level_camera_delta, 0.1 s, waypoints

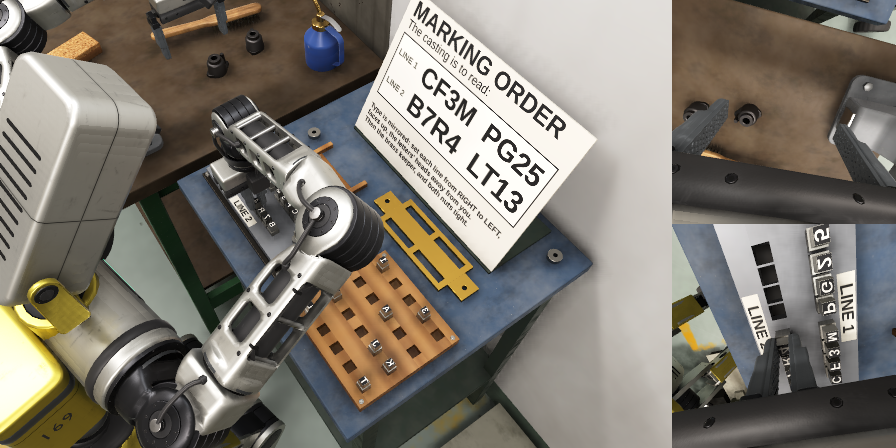R -160 861 594, 0 100 0, 83 0 56, 12. L -283 748 890, 0 100 0, -83 0 -56, 110. Base. Camera 912, -2 85 53, 100 2 0

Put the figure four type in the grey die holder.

R500506500500499500488 L500500500499500500500 B500500500
